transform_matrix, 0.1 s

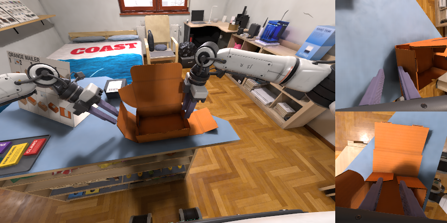R 509 -131 78, 4 13 -99, -100 -3 -4, 43. L 498 178 80, 3 -54 -84, 5 -84 54, 36. Base. Head -6 46. Camera 148 -8 465, 69 -7 -72, -10 -99 0
right matrix: 0.030 -0.999 0.038 0.509 -0.991 -0.025 0.128 -0.131 -0.127 -0.042 -0.991 0.078; gripper: 0.043
left matrix: 0.998 0.055 0.034 0.498 0.064 -0.839 -0.540 0.178 -0.001 0.541 -0.841 0.080; gripper: 0.036
base: 0.000 0.000 0.000
head: -0.105 0.804

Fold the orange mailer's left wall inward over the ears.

right matrix: 0.030 -0.999 0.021 0.509 -0.992 -0.027 0.121 -0.132 -0.120 -0.025 -0.992 0.064; gripper: 0.044
left matrix: 0.998 0.048 0.028 0.501 0.055 -0.847 -0.529 0.152 -0.001 0.529 -0.848 0.087; gripper: 0.043
